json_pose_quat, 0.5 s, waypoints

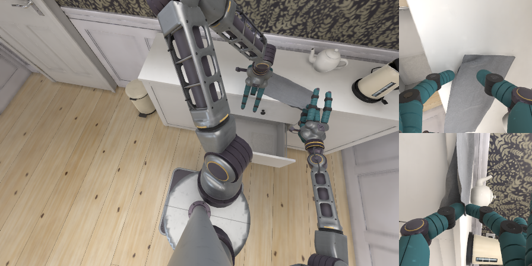R 507 676 882, 0 99 -15, 0 15 99, 0, tips 0 -17 230, 37 142 224, 0 10 231, -37 124 232. L 176 776 915, 16 38 -91, 7 92 39, 46, tips 0 39 232, 37 -162 209, 0 -36 234, -37 -164 206. Camera -38 62 1734, -7 36 -93, 98 19 0
{"right": {"position": [0.507, 0.676, 0.882], "rotation": [0.001, 0.001, 0.758, 0.652], "gripper": 0.000, "thumb": [0.000, -0.017, 0.230], "index": [0.037, 0.142, 0.224], "middle": [0.000, 0.010, 0.231], "ring": [-0.037, 0.124, 0.232]}, "left": {"position": [0.176, 0.776, 0.915], "rotation": [0.071, 0.053, 0.977, 0.197], "gripper": 0.046, "thumb": [0.000, 0.039, 0.232], "index": [0.037, -0.162, 0.209], "middle": [0.000, -0.036, 0.234], "ring": [-0.037, -0.164, 0.206]}}

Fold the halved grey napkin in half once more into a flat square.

{"right": {"position": [0.507, 0.676, 0.881], "thumb": [0.000, -0.010, 0.227], "middle": [0.000, 0.001, 0.227], "ring": [-0.037, 0.125, 0.232]}, "left": {"position": [0.200, 0.836, 0.946], "rotation": [0.032, 0.044, 0.994, 0.099], "gripper": 0.077, "thumb": [0.000, 0.054, 0.232], "index": [0.037, -0.165, 0.207], "middle": [0.000, -0.052, 0.234], "ring": [-0.037, -0.164, 0.207]}}
